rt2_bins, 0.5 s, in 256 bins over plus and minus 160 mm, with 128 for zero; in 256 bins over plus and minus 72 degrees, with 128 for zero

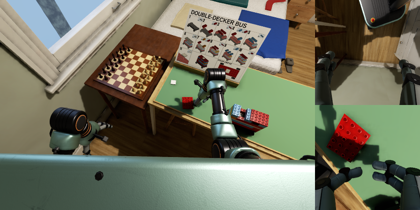R 511 -239 49, 0 0 -100, 65 -76 0, 17, tips 0 -18 129, 12 16 131, -12 16 130. L 258 252 153, 0 1 -100, -93 36 1, 126, tips 0 75 145, 12 -74 147, -12 -74 147. Base. Camera 115 -7 772, 46 1 -89, 2 -100 -1

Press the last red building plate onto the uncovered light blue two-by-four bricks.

0 128 130 129 128 128 128 220 128 128 128 128 128 128 128 128 128 128 130 128 128 128 128 0 128 128 128 128 128 128 128 128 128 129 147 136
